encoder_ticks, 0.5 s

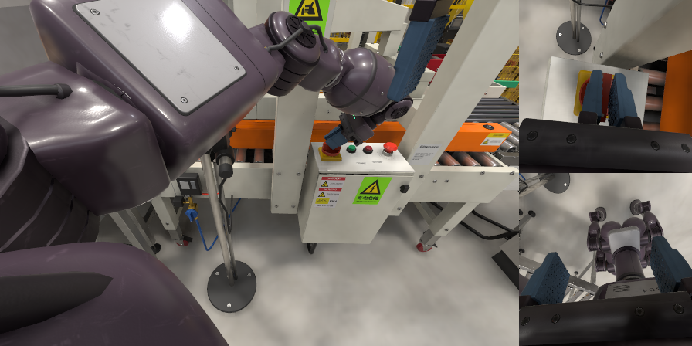R joints 130 34 -47 112 -70 115 -67, 507 53 1129, 0 0 -100, 0 -100 0, 94. L joints 126 44 -116 50 103 -105 164, 823 297 843, -43 54 -72, 71 70 11, 11. Torso joints 89. Camera 302 61 1183, 52 54 -66, 72 -69 0
3525,2435,1514,3319,1248,3357,1282,94,3476,2548,726,2620,3219,855,3912,11,89

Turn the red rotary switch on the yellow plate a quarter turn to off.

3526,2435,1514,3319,1249,3358,1284,94,3474,2550,730,2615,3223,858,3943,34,89
